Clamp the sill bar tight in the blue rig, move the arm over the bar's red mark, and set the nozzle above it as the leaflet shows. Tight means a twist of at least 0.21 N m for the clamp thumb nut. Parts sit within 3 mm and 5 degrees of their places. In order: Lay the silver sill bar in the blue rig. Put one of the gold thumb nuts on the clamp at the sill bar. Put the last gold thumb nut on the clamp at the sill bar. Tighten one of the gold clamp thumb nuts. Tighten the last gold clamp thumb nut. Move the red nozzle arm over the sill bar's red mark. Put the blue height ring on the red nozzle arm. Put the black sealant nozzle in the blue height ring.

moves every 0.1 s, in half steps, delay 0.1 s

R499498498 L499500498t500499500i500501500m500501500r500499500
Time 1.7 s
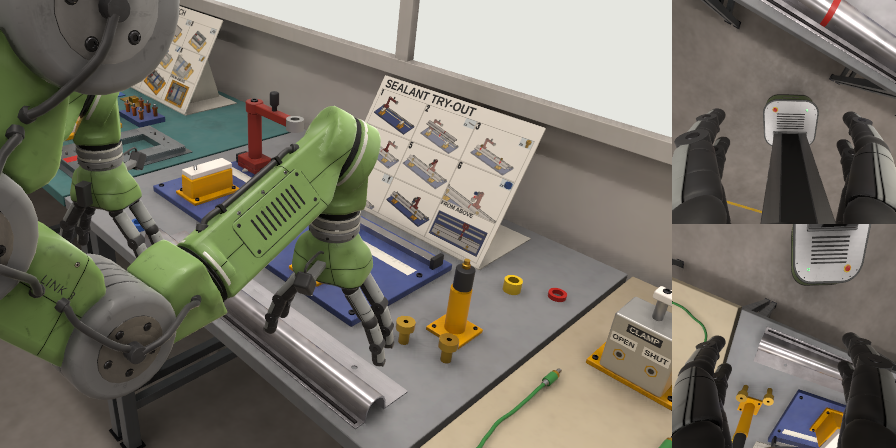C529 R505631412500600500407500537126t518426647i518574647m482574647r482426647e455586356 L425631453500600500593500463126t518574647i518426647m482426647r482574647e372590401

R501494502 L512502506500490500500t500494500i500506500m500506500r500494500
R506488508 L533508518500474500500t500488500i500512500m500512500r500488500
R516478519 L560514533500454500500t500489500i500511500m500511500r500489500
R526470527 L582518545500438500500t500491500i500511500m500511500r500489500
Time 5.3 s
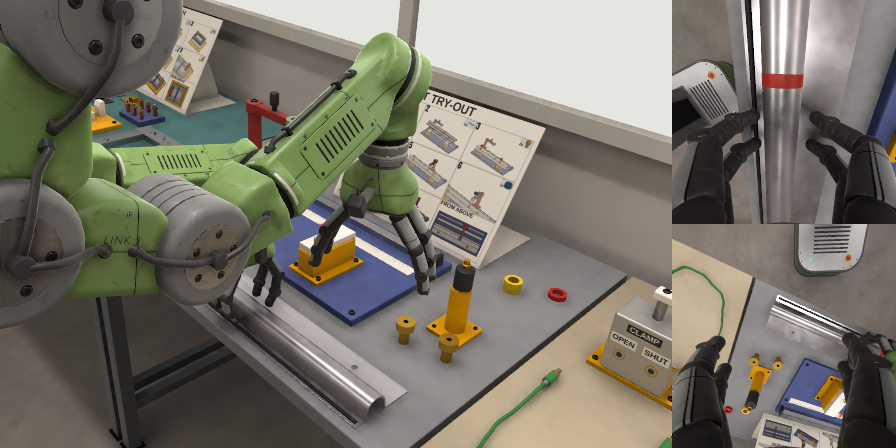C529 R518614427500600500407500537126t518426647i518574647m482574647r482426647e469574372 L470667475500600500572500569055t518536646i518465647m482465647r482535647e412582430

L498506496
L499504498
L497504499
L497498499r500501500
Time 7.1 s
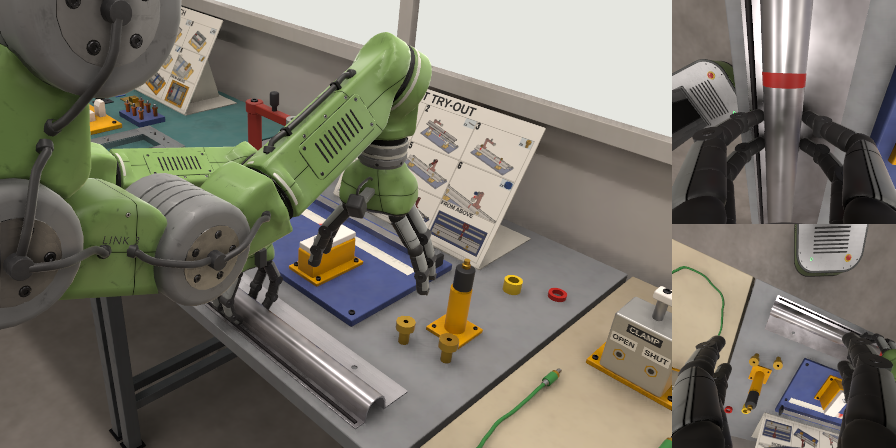C529 R518614427500600500407500537126t518426647i518574647m482574647r482426647e469574372 L470668474500600500572500569040t518526646i518470646m482469646r482526647e412582430

Lt500496500r500498500
Lt500493498i500512498m500512498r500489497
Lt500482493i500531490m500531490r500472488
Lt500471486i500544479m500544479r500459477
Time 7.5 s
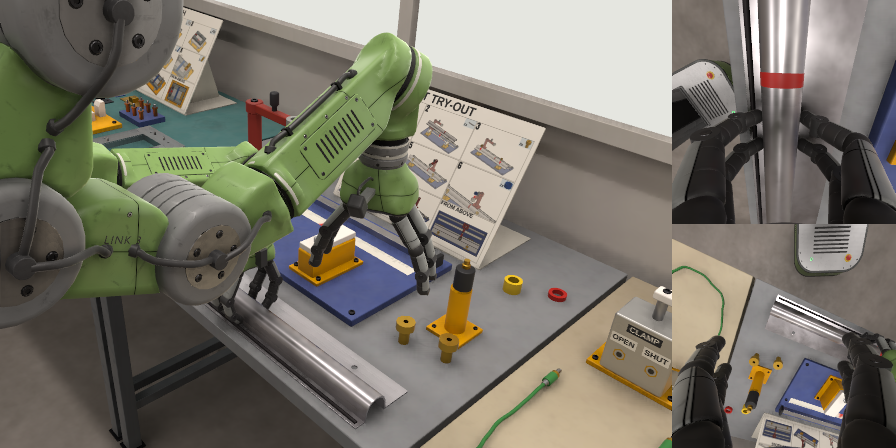C529 R518614427500600500407500537126t518426647i518574647m482574647r482426647e469574372 L471668475500600500572500569037t518523646i518470646m482470646r482523646e412582430

Lt500470485i500545478m500545478r500457475
hold
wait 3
L495496498
L494494496
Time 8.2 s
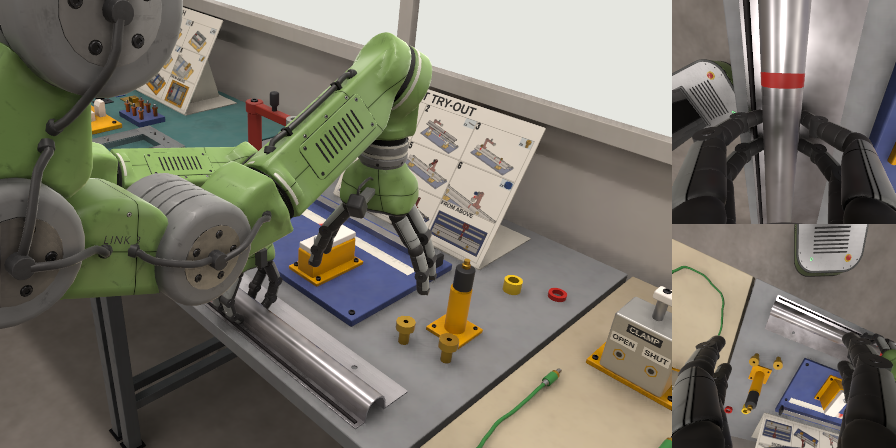C529 R518614427500600500407500537126t518426647i518574647m482574647r482426647e469574372 L470668474500600500572500569034t518522646i518472646m482472646r482522646e412582430

hold
hold
L497482499
L496468497
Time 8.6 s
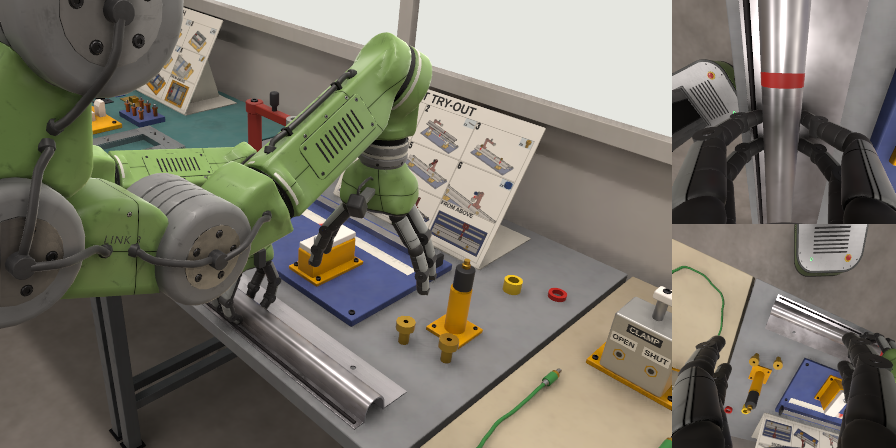C529 R518614427500600500407500537126t518426647i518574647m482574647r482426647e469574372 L470668474499600500572501569034t518522646i518472646m482472646r482522646e411583430

L497450499
L496434497
L496424502502494499500
L494424505500484500500
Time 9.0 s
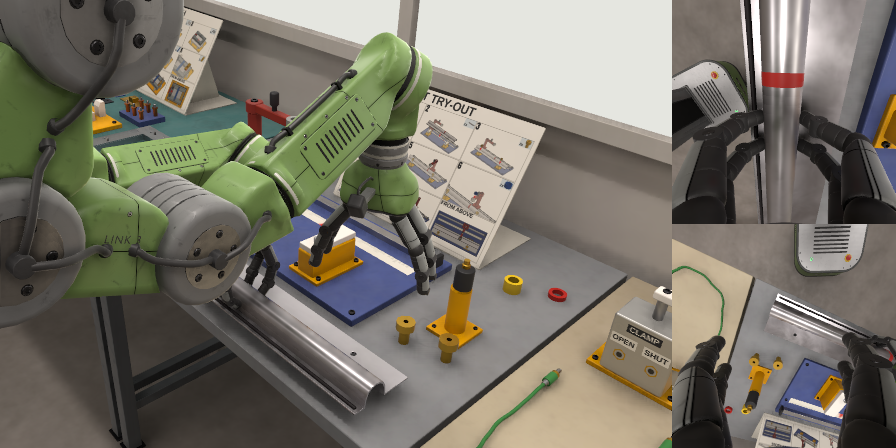C529 R518614427500600500407500537126t518426647i518574647m482574647r482426647e469574372 L470658474500600500572500569034t518522646i518472646m482472646r482522646e409585428

L489430510500470500500
L487434515500460500500
L484446517500450500500
L482454522500442500500
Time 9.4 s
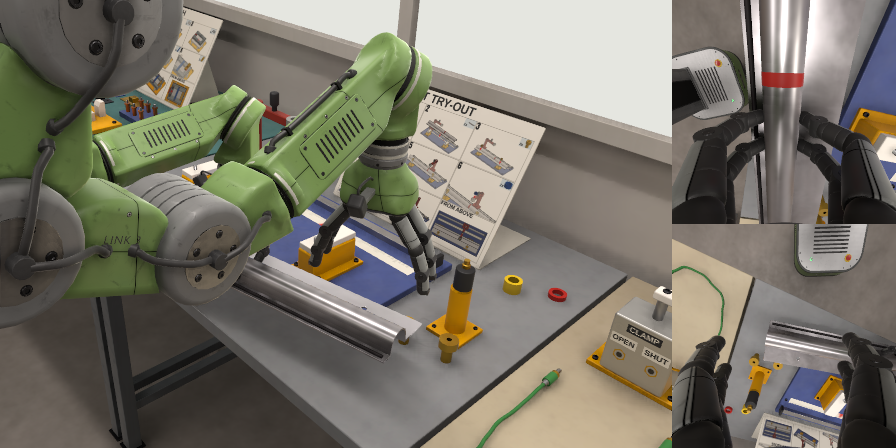C529 R518614427500600500407500537126t518426647i518574647m482574647r482426647e469574372 L467644477500600500550500586033t518522646i518472646m482472646r482522646e407584428

L478466524500438500500
L479470526500436500500
L481478520500436500500
L484482519500436500500
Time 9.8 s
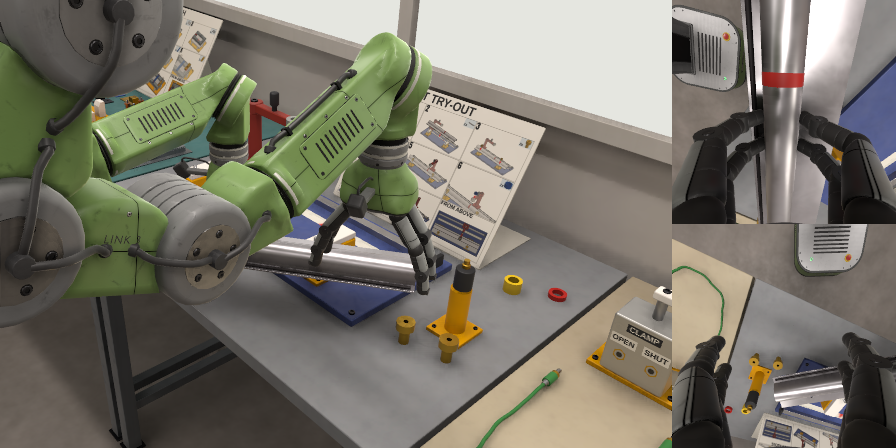C529 R518614427500600500407500537126t518426647i518574647m482574647r482426647e469574372 L464639482500600500507500600033t518522645i518472646m482472646r482522646e406583431

L485488516500438500500
L487488515502438499500
L486492513503438501500
L486494513501438502500
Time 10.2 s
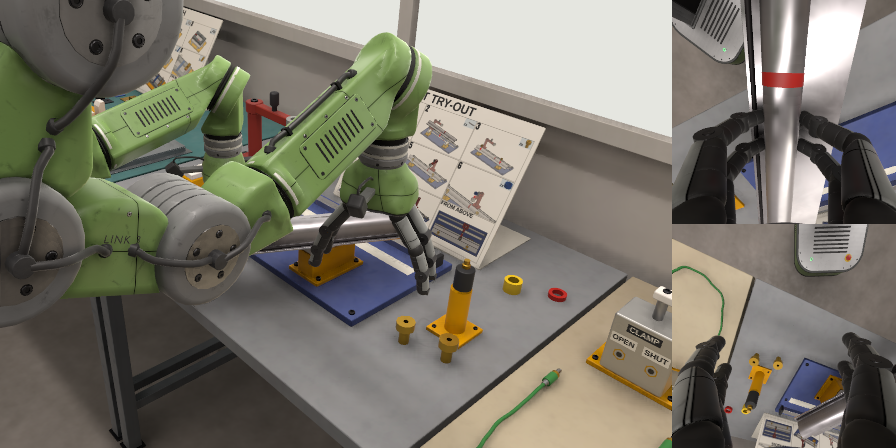C529 R518614427500600500407500537126t518426647i518574647m482574647r482426647e469574372 L461639485500600500462500593033t518522645i518472646m482472646r482522646e405583432

L488494512500438500500
L488494512500436500500
L488494512502436499500
L488494512502436499500
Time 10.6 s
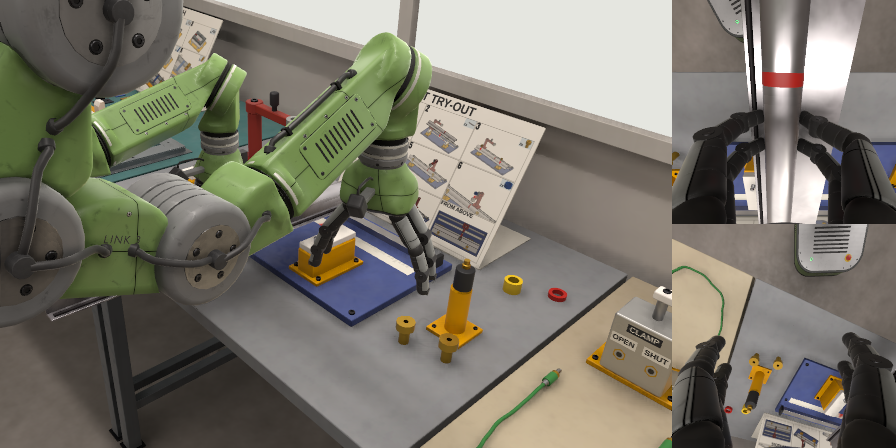C529 R518614427500600500407500537126t518426647i518574647m482574647r482426647e469574372 L459639488500600500425500566033t518522645i518472646m482472646r482522646e404583434

L489492510500438500500
L489492510500438500500
L488496508500438500500
L490496507500436500500
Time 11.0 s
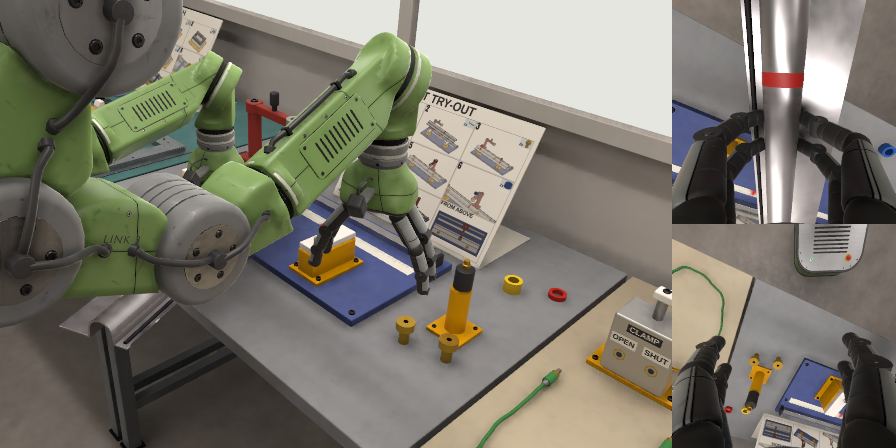C529 R518614427500600500407500537126t518426647i518574647m482574647r482426647e469574372 L457639491500600500404500526033t518522645i518472646m482472646r482522646e404583435

L492494506502436499500
L493494503502436499500
L493496503500438500500
L493496503500438500500
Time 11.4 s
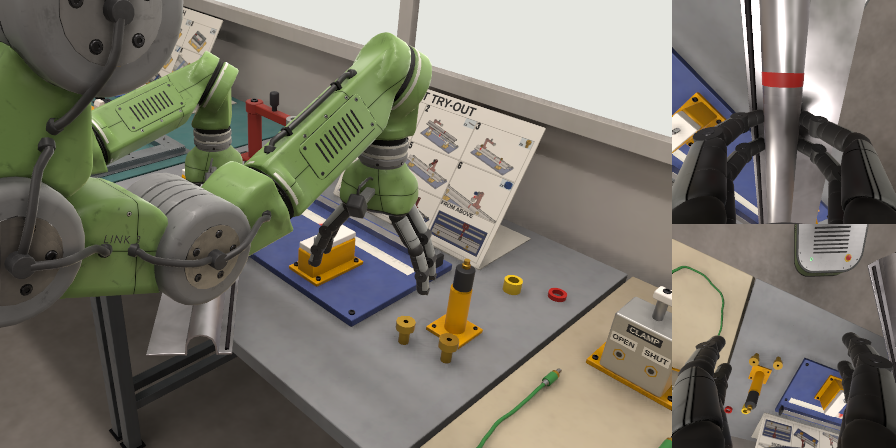C529 R518614427500600500407500537126t518426647i518574647m482574647r482426647e469574372 L456639492500600500402500481033t518522645i518472646m482472646r482522646e403583436

L493496503500440500500
L493494503500444500500
L495494503500452500500
L496494502500460500500
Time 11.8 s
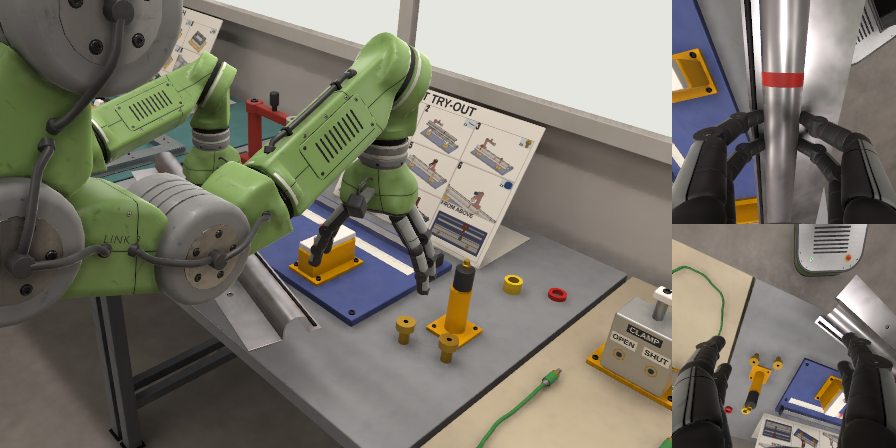C529 R518614427500600500407500537126t518426647i518574647m482574647r482426647e469574372 L455639494500600500417500444033t518522645i518472646m482472646r482522646e403583436

L496494500500470500500
L496492500500482500500
L497494499500492500500
L497494499
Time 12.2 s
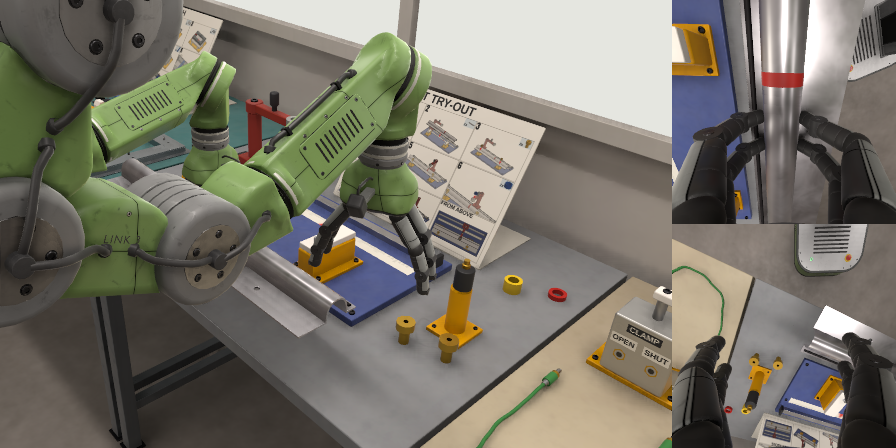C529 R518614427500600500407500537126t518426647i518574647m482574647r482426647e469574372 L455640494500600500427500431033t518522645i518472646m482472646r482522646e403583437

L496494497500500500500i500544478r500458477
L496494497
hold
B505500500
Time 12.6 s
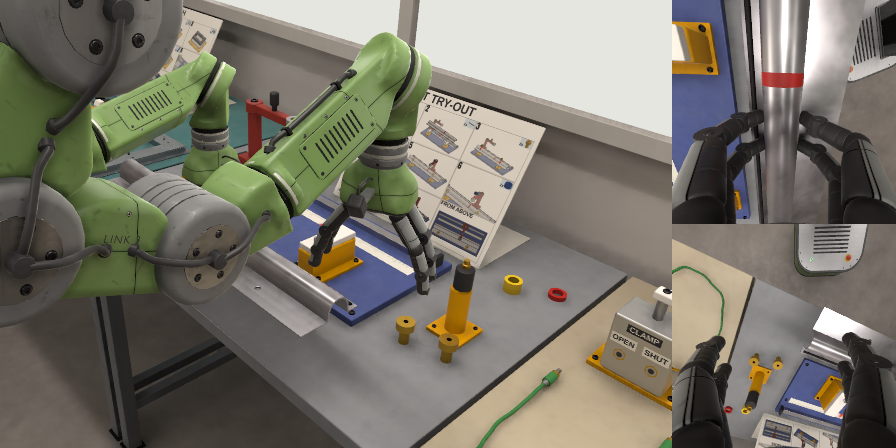C529 R518614427500600500407500537126t518426647i518574647m482574647r482426647e469574372 L455640494500600500427500431033t518522645i518472646m482472646r482522646e403583436

B513500500
B523499500
B532499500
B540499500
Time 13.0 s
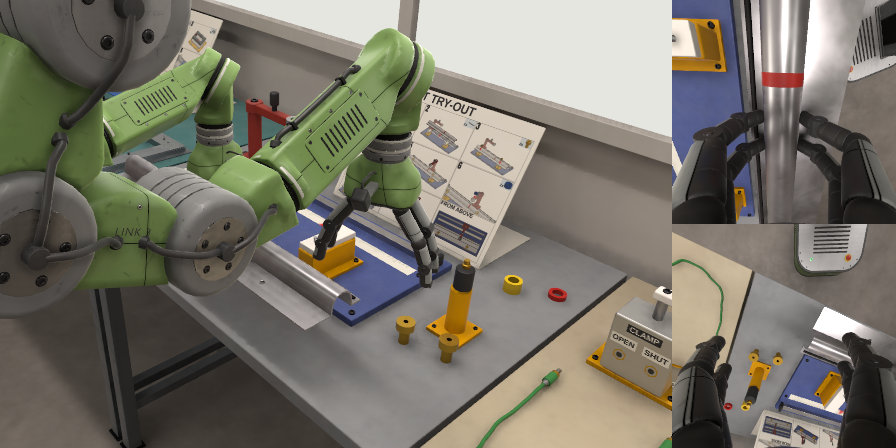C529 R520614432500600500407500537126t518426647i518574647m482574647r482426647e471574376 L457639499500600500427500431033t518522646i518472646m482472646r482522646e405583441

B547499500
B551498500
B552498500
B552498500
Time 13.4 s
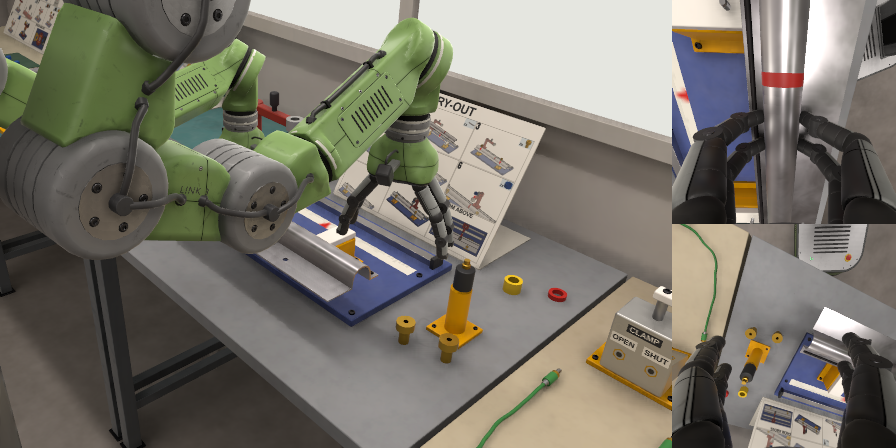C529 R529614452500600500407500537126t518426647i518574647m482574647r482426647e479574393 L466640518500600500427500431033t518522646i518472646m482472646r482522646e413583458

B550499500
B546499500
B541499500
B534499500
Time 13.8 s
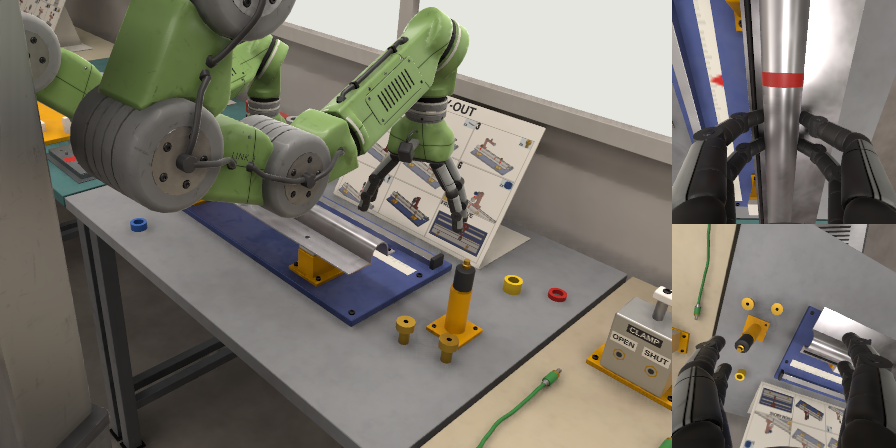C529 R538614472500600500407500537126t518426647i518574647m482574647r482426647e488574416 L475640538500600500427500431033t518522645i518472646m482472646r482522646e422584481

B525499500
B516499500
hold
hold
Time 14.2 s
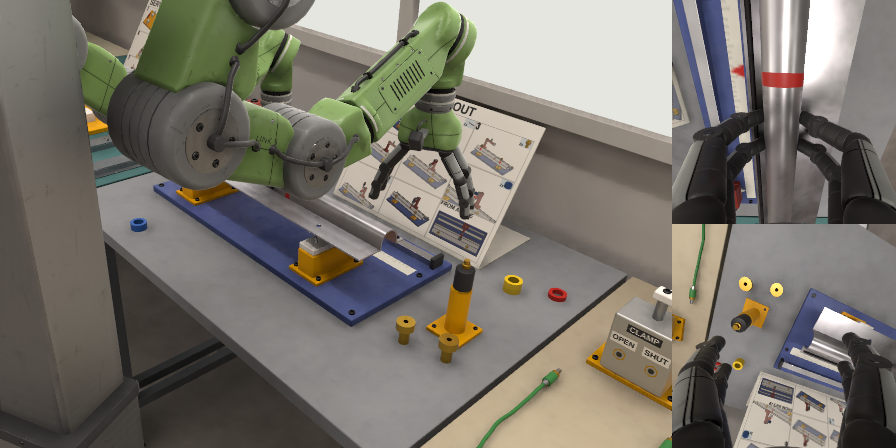C529 R541615479500600500407500537126t518426647i518574647m482574647r482426647e491574423 L478640546500600500427500431033t518522645i518472646m482472646r482522646e425584487

hold
hold
hold
hold
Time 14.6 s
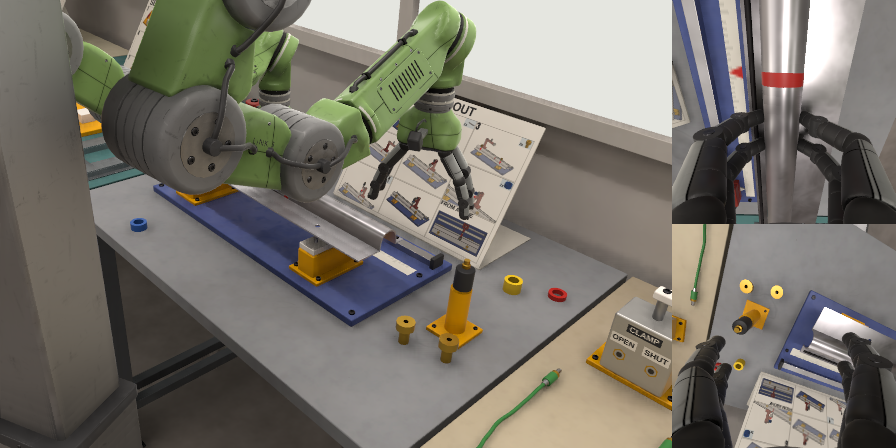C529 R540614477500600500407500537126t518426647i518574647m482574647r482426647e491574422 L477639544500600500427500431033t518522646i518472646m482472646r482522646e425584487

hold
hold
hold
hold
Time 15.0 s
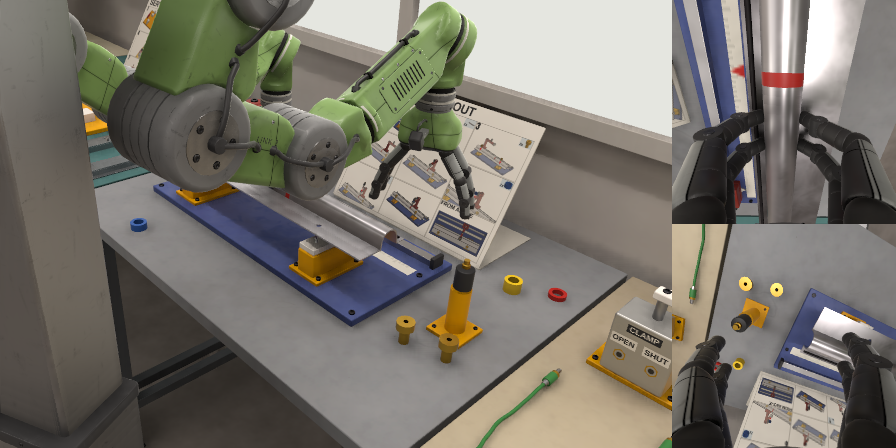C529 R541614478500600500407500537126t518426647i518574647m482574647r482426647e491574423 L478640545500600500427500431033t518522646i518472646m482472646r482522646e425583487

L496494495
R497498499 L496500495
L496504495
L498506496
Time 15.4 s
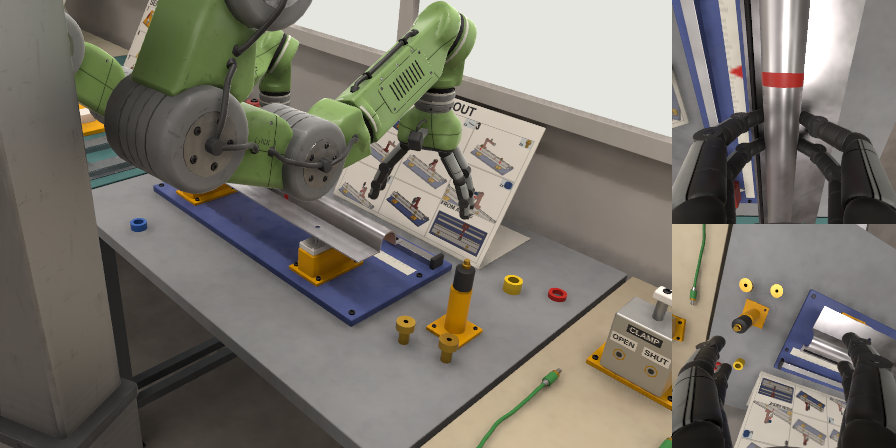C529 R541614478500600500407500537126t518426647i518574647m482574647r482426647e491574423 L477640544500600500427500431033t518522646i518472646m482472646r482522646e425584487

L496504497
L495504494498500501500
L494504492
L495502494
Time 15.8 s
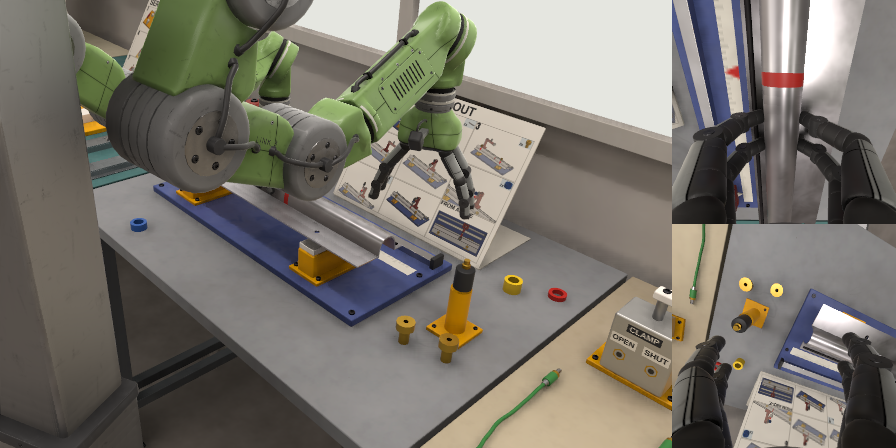C529 R541614478500600500407500537126t518426647i518574647m482574647r482426647e492574423 L477643544500600499427499431033t518522646i518472646m482472646r482522646e425584487

L496500495
L496500497
L496502497
L497502499
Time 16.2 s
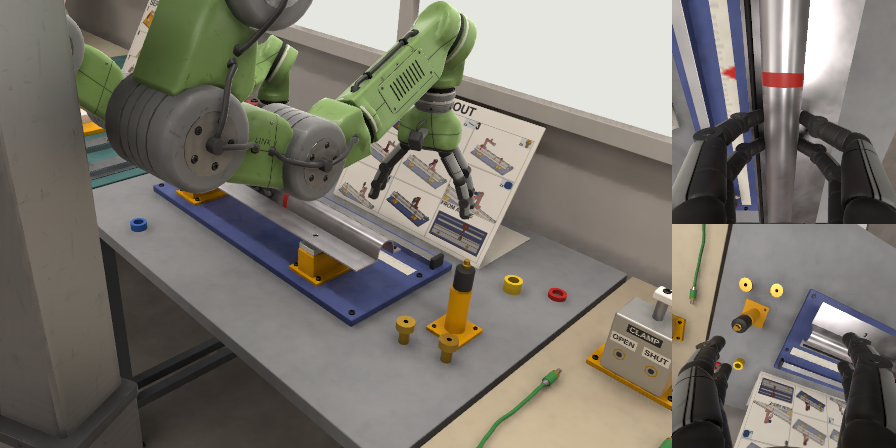C529 R541614478500600500407500537126t518426647i518574647m482574647r482426647e492574423 L476645543500600499427499431033t518522645i518472646m482472646r482522646e424585486

L497502499
L496502497
L496502497
L498500496
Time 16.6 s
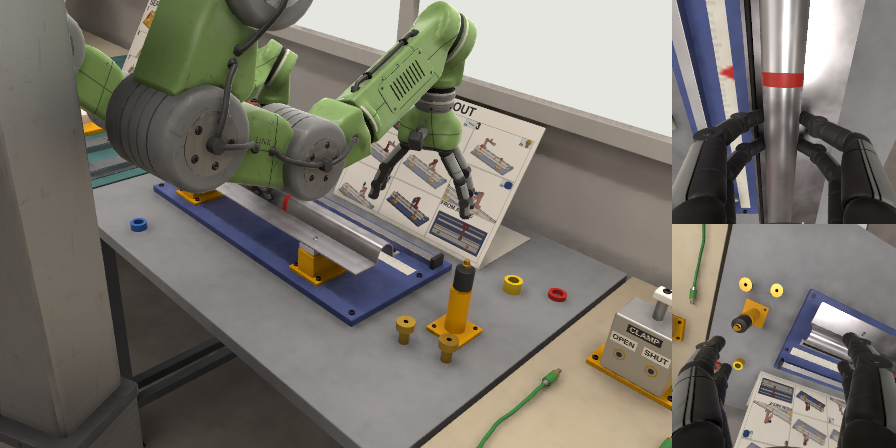C529 R541614478500600500407500537126t518426647i518574647m482574647r482426647e492574423 L476646543500600499427499431033t518522645i518472646m482472646r482522646e424585486

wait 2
Lt500473487i500542479m500542479r500460479
L497498499t500486495i500522493m500522493r500479492
L497496499t500501500i500500501m500500501r500499500
L497494499i500499500m500499500r500501500
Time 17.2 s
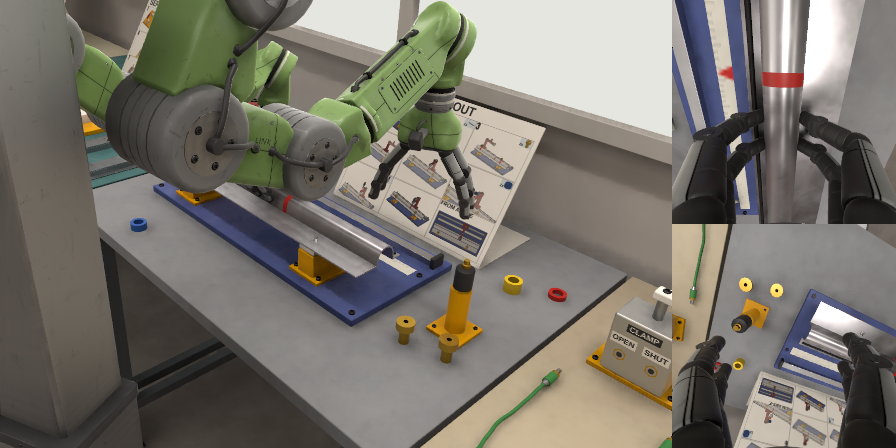C529 R541614478500600500407500537126t518426647i518574647m482574647r482426647e492574423 L477647543500600499427499431034t518523646i518472646m482472646r482523646e425585486

L497488499t500501500i500499500m500499500r500501500
L496466497t500501499i500499499m500499499r500501499
L496442491t500503500i500497500m500497500r500502500
L498432459500502500500t500508500i500494500m500494500r500509500
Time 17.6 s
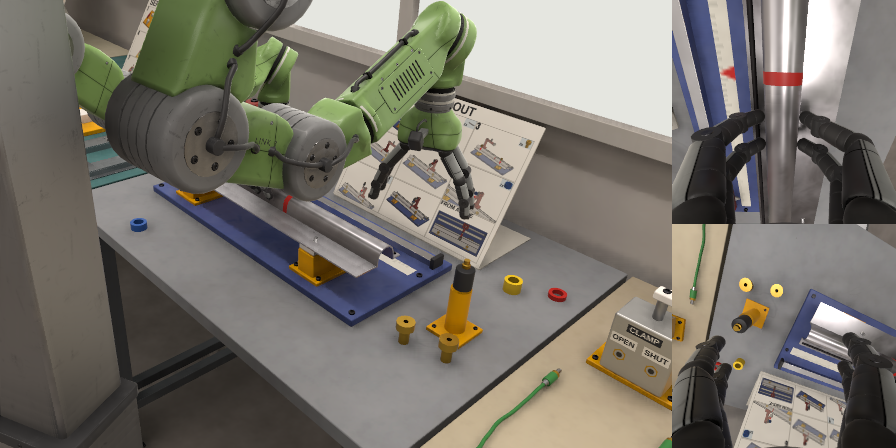C529 R541614478500600500407500537126t518426647i518574647m482574647r482426647e492574423 L477642543500600499427500431038t518525645i518470646m482470646r482524646e424585486

L497440424500504500500t500508501i500496500m500496500
L497456415500504500500i500498500m500499500r500507500
L496474431
L497488461498502501500t500501500
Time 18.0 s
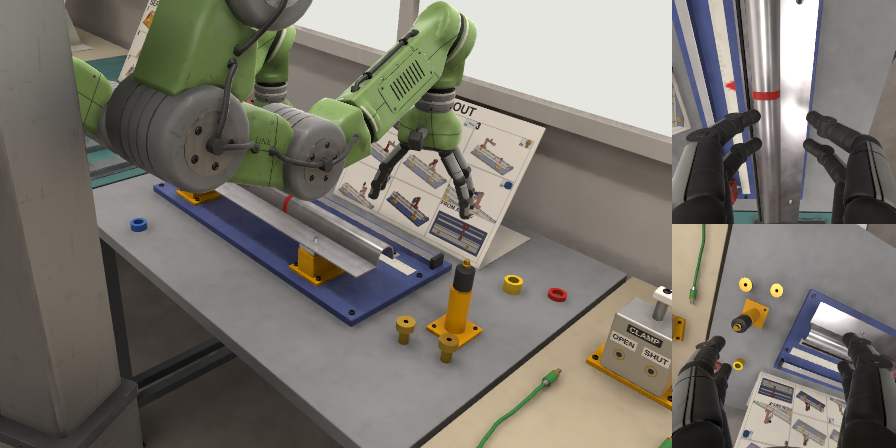C529 R541614478500600500407500537126t518426647i518574647m482574647r482426647e492574423 L477631532501600501426501433051t518533646i518466646m482466646r482532646e422588479

hold
hold
L497502499
hold
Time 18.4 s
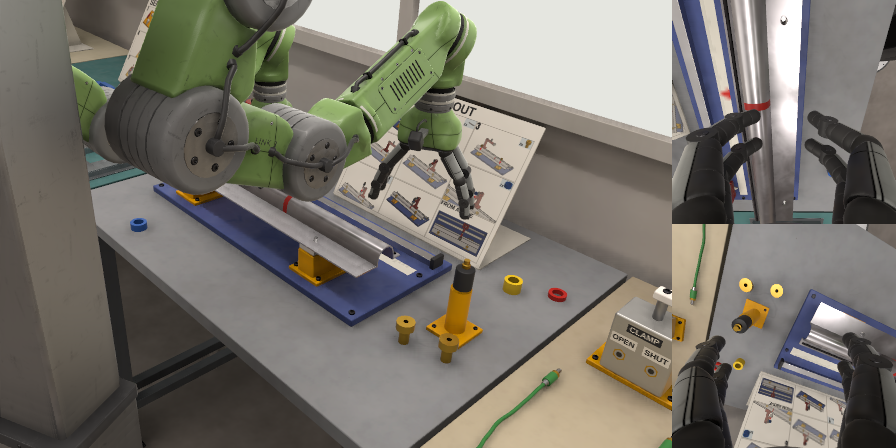C529 R541614478500600500407500537126t518426647i518574647m482574647r482426647e492574423 L477630527500600500425500434052t518534646i518466646m482466646r482534646e422589477

hold
L497498495
hold
hold
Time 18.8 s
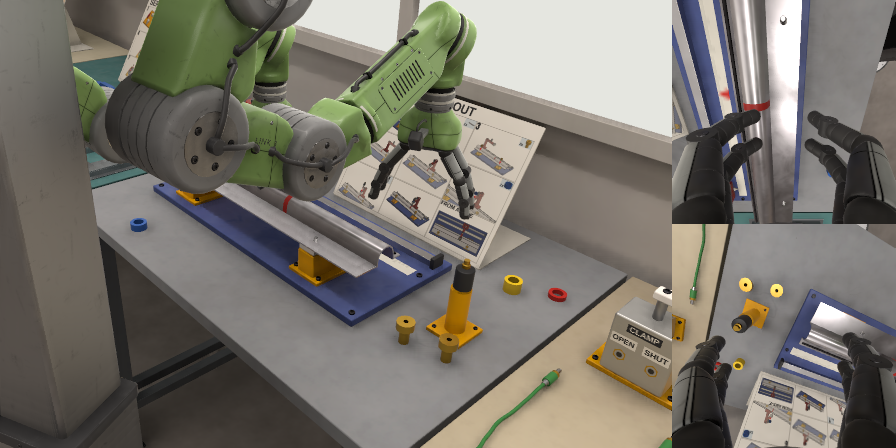C529 R541614478500600500407500537126t518426647i518574647m482574647r482426647e492574423 L476630527500600500425500433052t518534646i518466646m482466646r482534646e421589477

L497500499
hold
hold
B501499496
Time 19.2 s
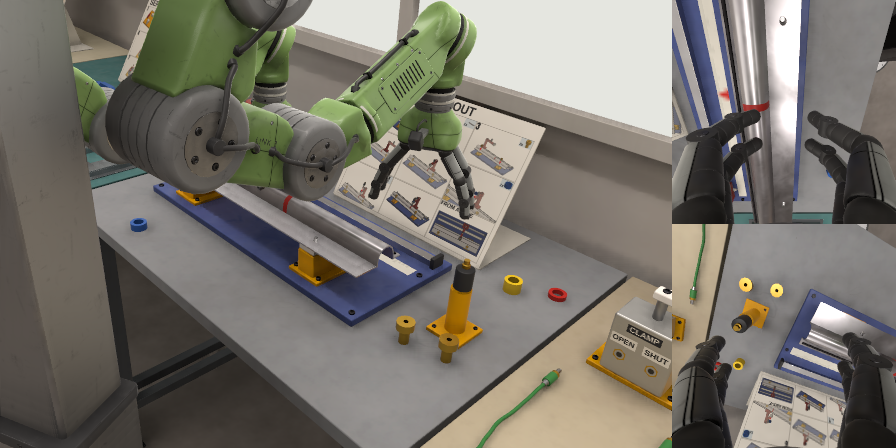C529 R541614478500600500407500537126t518426647i518574647m482574647r482426647e492574423 L476631527500600500425500433052t518534646i518466646m482466646r482534646e421589477

B502497486
B504493471
B507489456
B509486442
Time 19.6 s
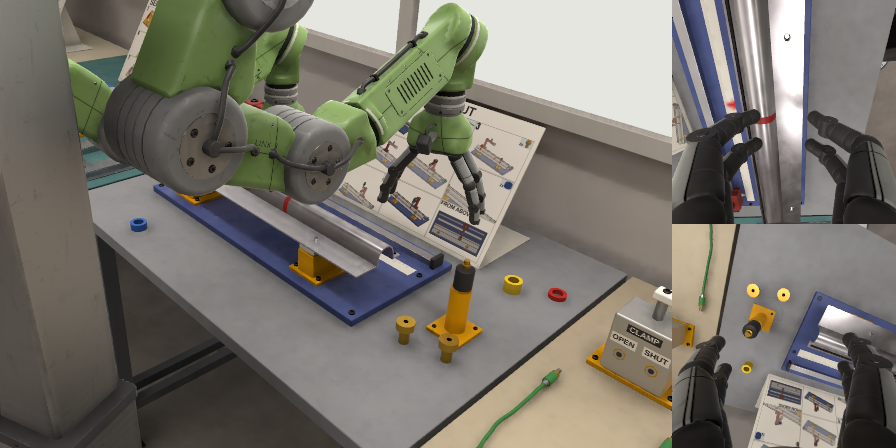C529 R547614470500600500410500544126t518426647i518574647m482574647r482426647e495574419 L487630523501600500421500439052t518534646i518466646m482466646r482534646e429589477

B510484433
B510482427
B511481425
B510482427
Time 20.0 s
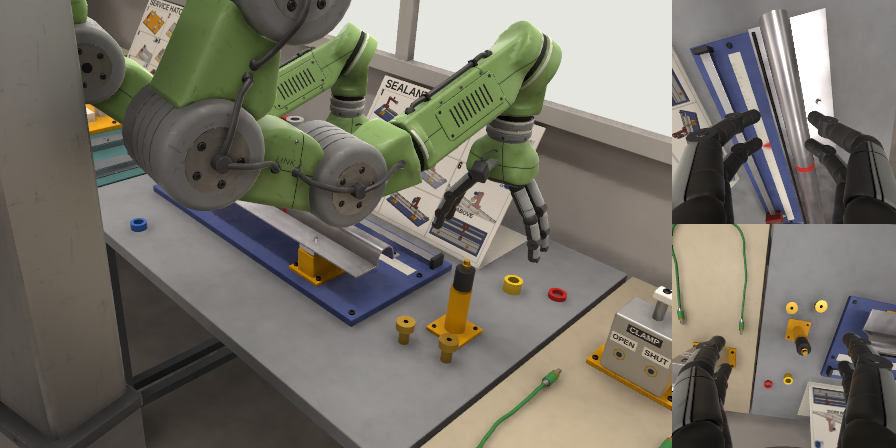C529 R565614449500600500419500559126t518426647i518574647m482574647r482426647e502574409 L515631512500600500411500454052t518534646i518466646m482466646r482534646e446589477

B509484432
B508486440
B507489451
B505492466
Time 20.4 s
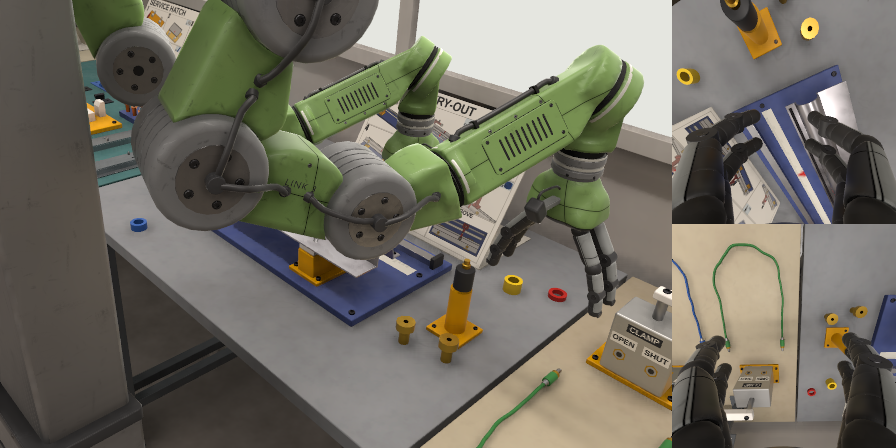C529 R578614420500600500433499574126t518426647i518574647m482574647r482426647e509574392 L542630492500600500404500473052t518534646i518466646m482466646r482534646e470589471

B503496482
hold
hold
hold
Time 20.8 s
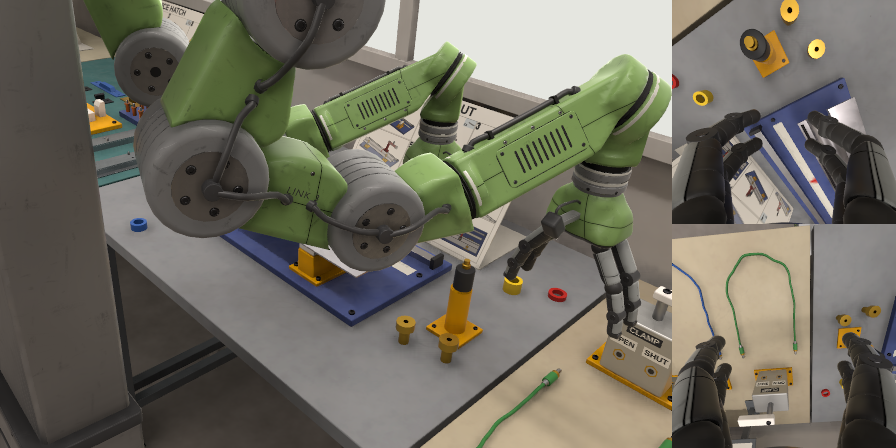C529 R579614416500600500436500576126t518426647i518574647m482574647r482426647e510574390 L545631489500600500403500476052t518534646i518466646m482466646r482534646e473589470

hold
hold
L499500494
L493504477t500495500i500505500m500505500r500495500
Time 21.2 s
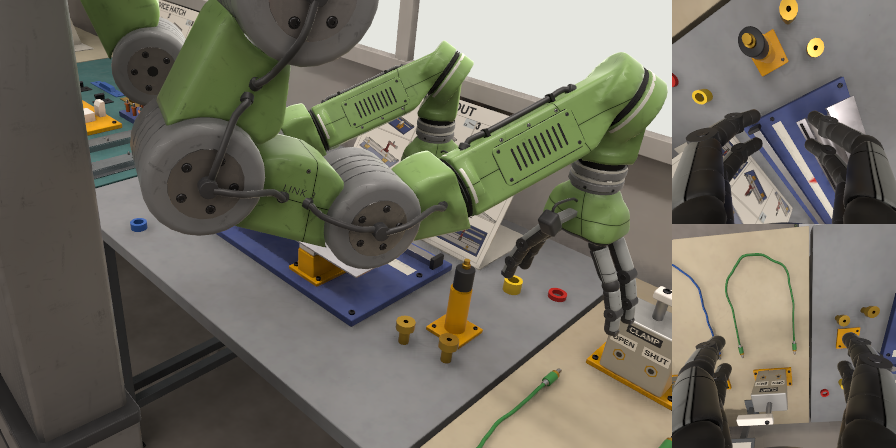C529 R579614416500600500435500576126t518426647i518574647m482574647r482426647e510574390 L545630489500600500403500476052t518534646i518466646m482466646r482534646e473589470

L484508452500502500500
L475514425
L471522407500504500500t500496500i500504500m500504500r500495500
L470536401i500504500m500504500
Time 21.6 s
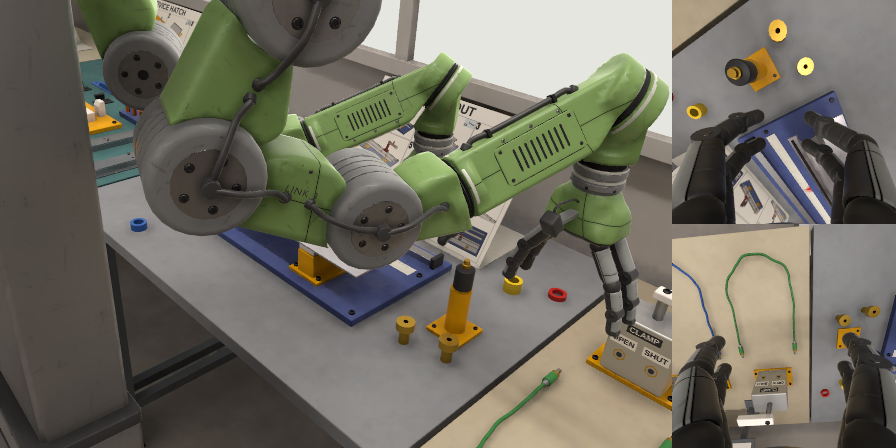C529 R579614416500600500435500576126t518426647i518574647m482574647r482426647e510574390 L541634475500600500402500478041t518528646i518471646m482471646r482529646e468593464

L473550407500504500500t500488497i500517496m500517496r500483496
L482560431t500499500i500501500m500501500r500499500
L489564459i500498501m500497501
L496556482497502499500
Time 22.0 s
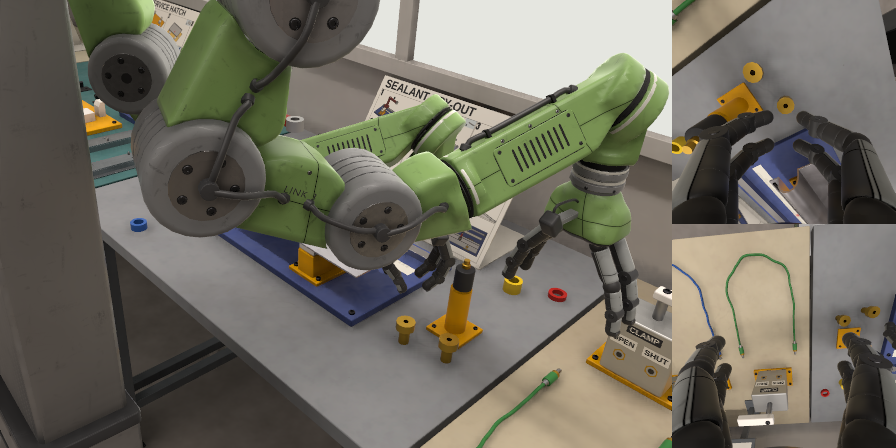C529 R579614416500600500435500576126t518426647i518574647m482574647r482426647e510574390 L538644460500600501402500480028t518523645i518478645m482479645r482521645e463597460

L498542496
L498522501
hold
hold
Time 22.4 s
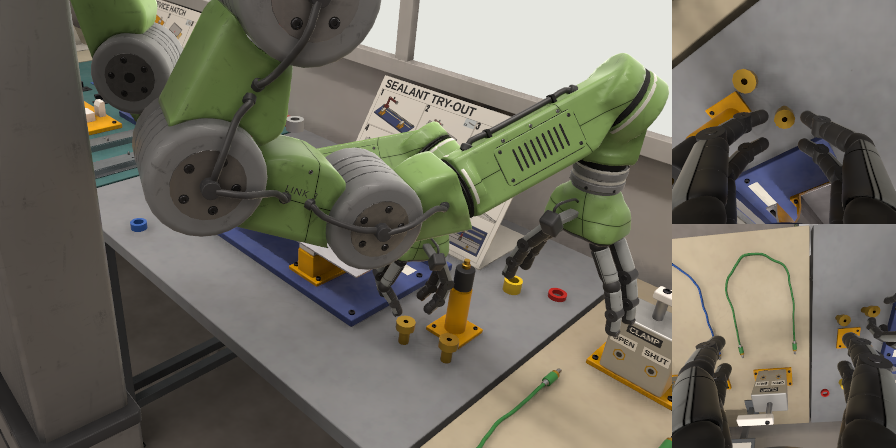C529 R579614416500600500435500576126t518426647i518574647m482574647r482426647e510574390 L538652459500600499402500480035t518525646i518475646m482474646r482526646e461598459

hold
hold
hold
L499500503
L500498504
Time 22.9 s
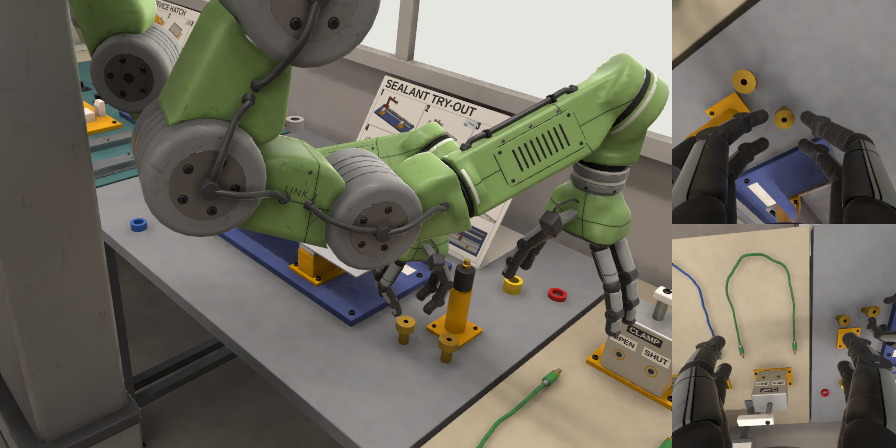C529 R579614416500600500435500576126t518426647i518574647m482574647r482426647e510574390 L538651459500600499402500480035t518525646i518475646m482474646r482526646e461598459

hold
hold
hold
L496528500i500501500m500501500r500499500
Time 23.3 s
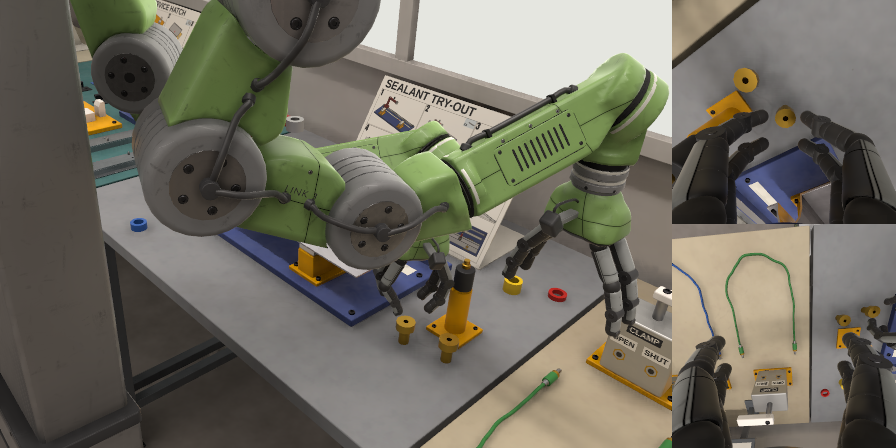C529 R579614416500600500435500576126t518426647i518574647m482574647r482426647e510574390 L538651459500600499402500480035t518525646i518475646m482474646r482526646e461598459

L494554501t500494499i500509498m500509498r500492498
L493558499t500499500i500502500m500502500r500499500
L496544500t500495499i500507498m500507498r500493498
L498524501t500501501i500497501m500497501r500502501
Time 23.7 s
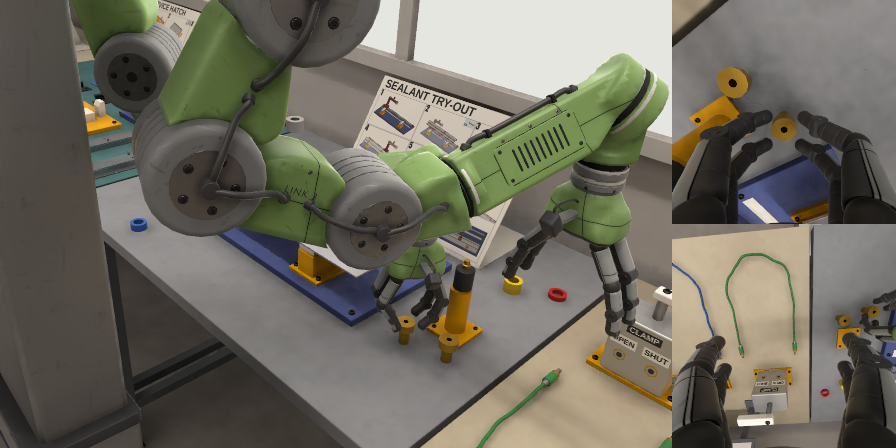C529 R579614416500600500435500576126t518426647i518574647m482574647r482426647e510574390 L538662459500600500402500480027t518522646i518479646m482479646r482521645e461599459

L496508502
hold
hold
Lt500497500i500503500m500502500r500498500
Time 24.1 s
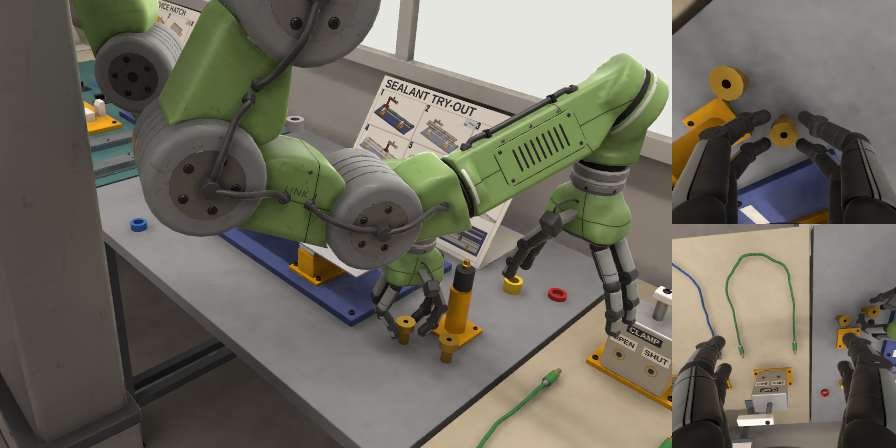C529 R579614416500600500435500576126t518426647i518574647m482574647r482426647e510574390 L538663460500600499402500480030t518523647i518477647m482477646r482523646e460599459

Lt500491500i500508500m500508500r500492500
Lt500489500i500511500m500512500r500489500
Lt500496499i500505499m500505499r500495499
L497498499t500498500i500501500m500501500r500499500
Li500501500m500501500r500499500
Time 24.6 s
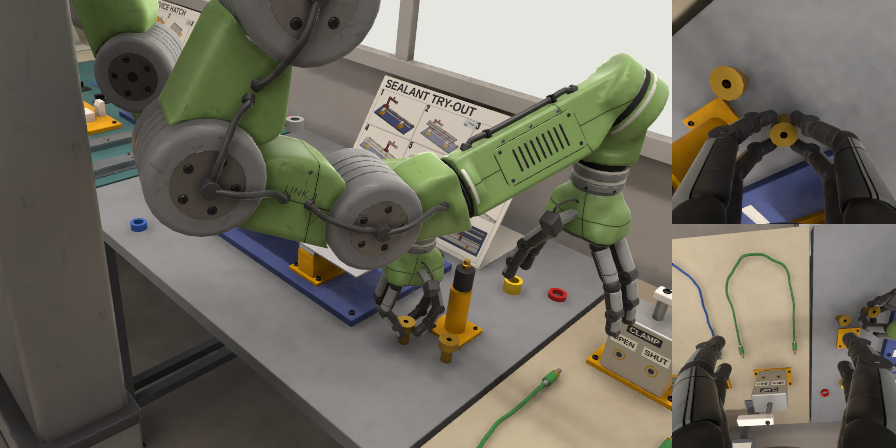C529 R579614416500600500435500576126t518426647i518574647m482574647r482426647e510574390 L538663460500600499402500480013t518514646i518485646m482485646r482515646e460599459

Lt500495498i500506498m500507498r500494498
Lt500492497i500512496m500512496r500489496
Lt500492496i500512495m500513495r500488495
hold
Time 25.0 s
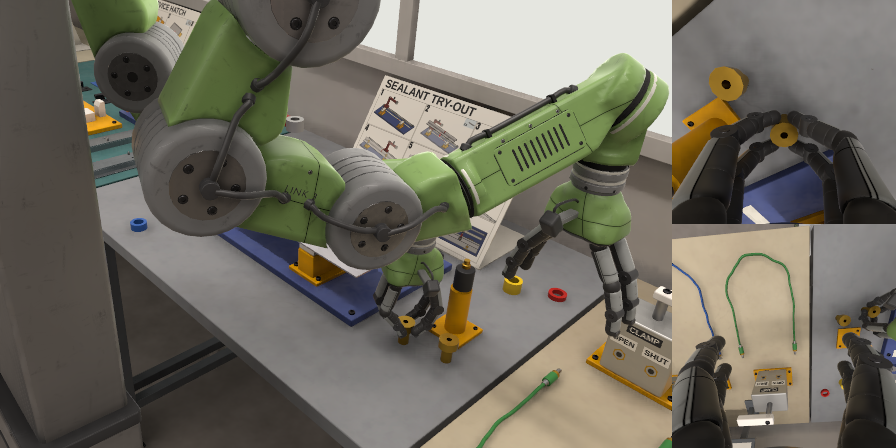C529 R579614416500600500435500576126t518426647i518574647m482574647r482426647e510574390 L538663459500600499402500480004t519510645i518490645m482489645r482512645e460599459

Rt500503500i500498500m500498500r500502500 L498492501t500496498i500506497m500507497r500492497
R494504505500496500500t500508500i500492500m500492500r500508500 L498468501500496500500t500497499
R489512510500490500500t500512500i500488500m500488500r500512500 L497442499500492500500
R486518513500484500500t500510500i500489500m500489500r500511500 L497424499500486500500t499496499i500507498m500508497
